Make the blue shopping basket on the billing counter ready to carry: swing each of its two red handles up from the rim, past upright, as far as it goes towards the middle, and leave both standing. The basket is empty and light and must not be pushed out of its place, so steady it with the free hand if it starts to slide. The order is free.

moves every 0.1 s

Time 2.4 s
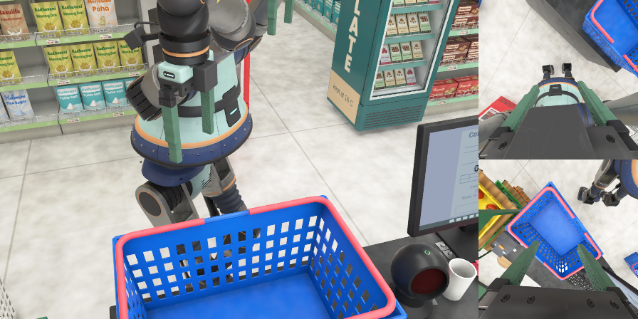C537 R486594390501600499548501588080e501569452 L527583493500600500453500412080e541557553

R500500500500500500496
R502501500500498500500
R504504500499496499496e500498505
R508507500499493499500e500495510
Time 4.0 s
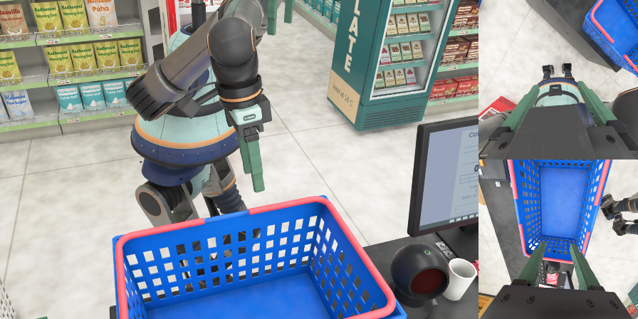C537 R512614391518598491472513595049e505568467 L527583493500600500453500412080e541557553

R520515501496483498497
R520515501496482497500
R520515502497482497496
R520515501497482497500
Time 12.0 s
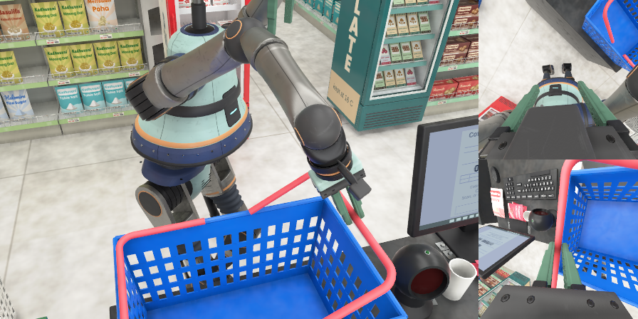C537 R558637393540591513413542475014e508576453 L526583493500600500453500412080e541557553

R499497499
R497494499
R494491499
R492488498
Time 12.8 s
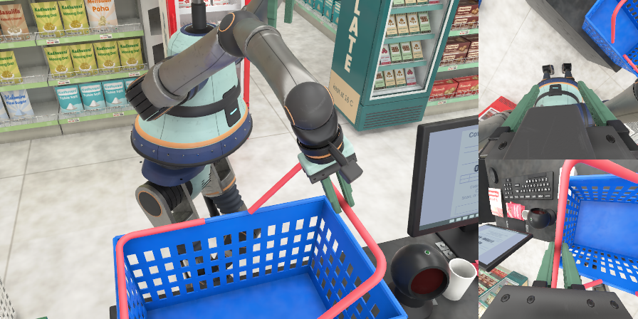C537 R550627391536592512411538475014e505573452 L527583493500600500453500412080e541557553

R483485495498500506500
R482486495498500506500
R482488495498500506500
R480489495499500506500
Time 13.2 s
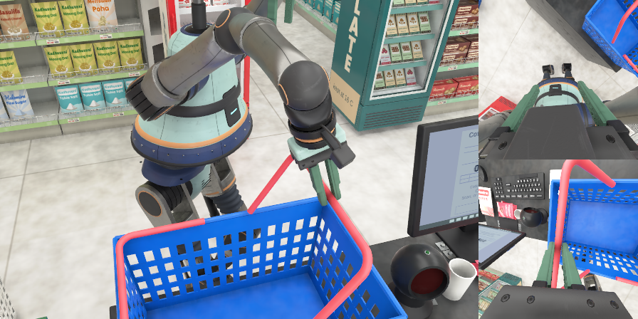C537 R543621389528595509408530474014e503571452 L527583493500600500453500412080e541557553

R480491494499500506500
R479492494498500506500
R478494493498500507500
R478495494498500507500
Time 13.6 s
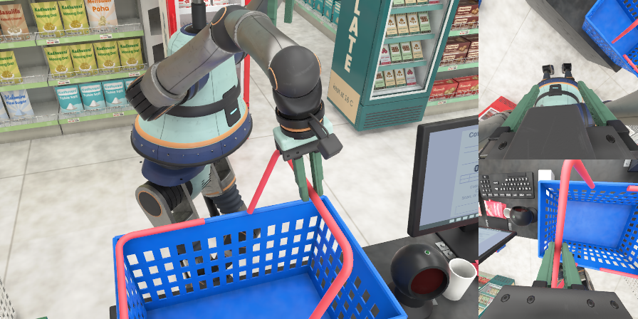C537 R534617387520598507406521473014e502570451 L527583493500600500453500412080e541557553

R478496493498500506500
R478497493499500506500
R478498493499500506500
R479499493498500506500
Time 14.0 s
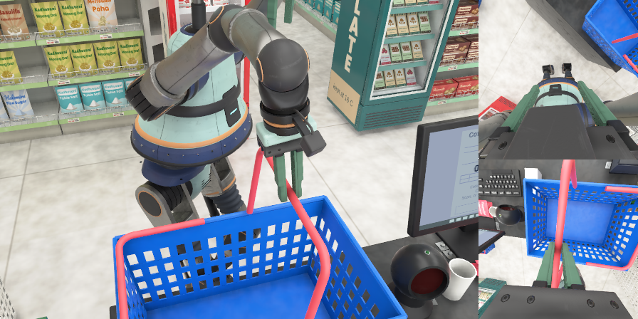C537 R524615384511599505405512473014e501569450 L526583493500600500453500412080e541557553

R479500493498500506500e497497499
R479501493498500506500
R481501494498500505500
R485501495499500505500
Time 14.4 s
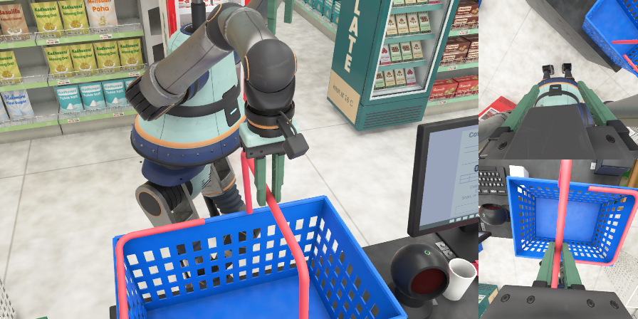C537 R516616381503600502404504472014e500568450 L526583493500600500453500412080e541557553

R489501496499500504500
R492501497
R496500499499500501500
hold
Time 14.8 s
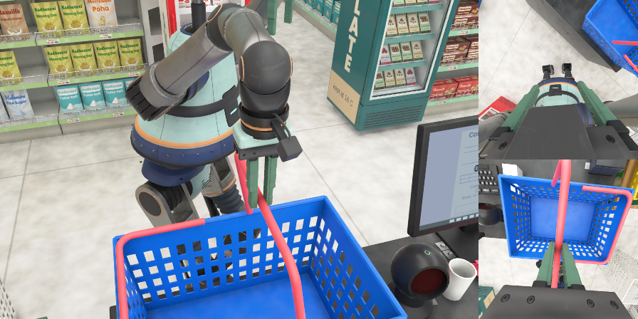C537 R513616380500600501404501473014e500568450 L526583493500600500453500412080e541557553

hold
hold
R498500499
R496500499
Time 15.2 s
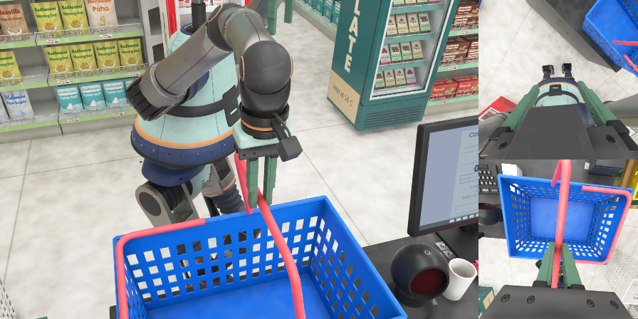C537 R513616380500600501404500472014e500568450 L527583493500600500453500412080e541557553

R494501499
R494501499
R495501499
R497501500
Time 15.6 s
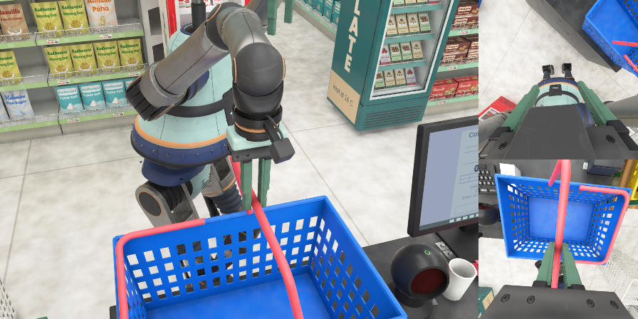C537 R511616380500600501404501473014e500568450 L527583493500600500453500412080e541557553

R498500500
hold
hold
R500500501
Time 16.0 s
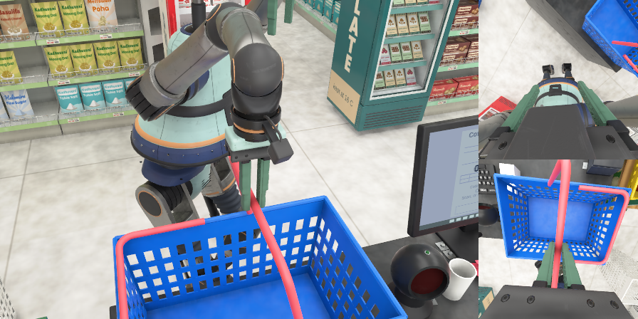C537 R510617380500600501404500473014e500568450 L527583493500600500453500412080e541557553

hold
R499500500
R497501500
R496501499
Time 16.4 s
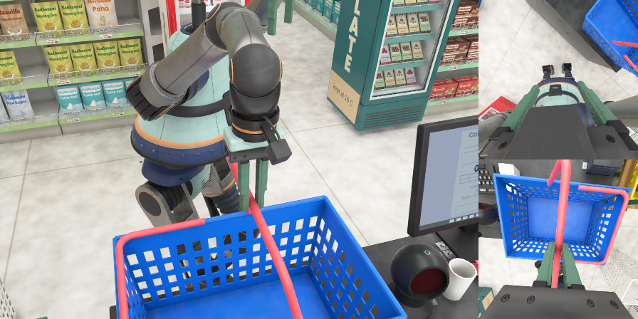C537 R510617380500600501404501472014e499568450 L527583493500600500453500412080e541557553

R497501499
hold
hold
hold
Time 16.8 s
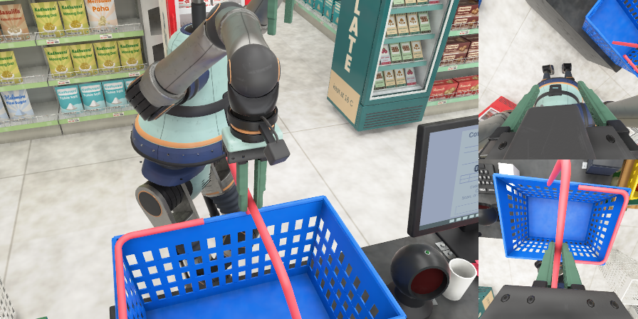C537 R509617379500600501404501472014e499568449 L527583493500600500453500412080e541557553

R499501500500500500522
hold
hold
hold
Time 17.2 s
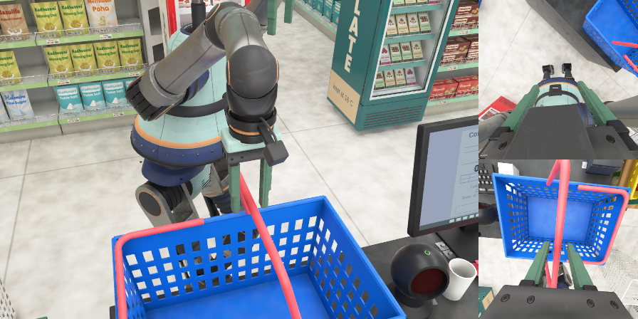C537 R509617379500600501404501472036e499568449 L526583493500600500453500412080e541557553

hold
hold
hold
hold
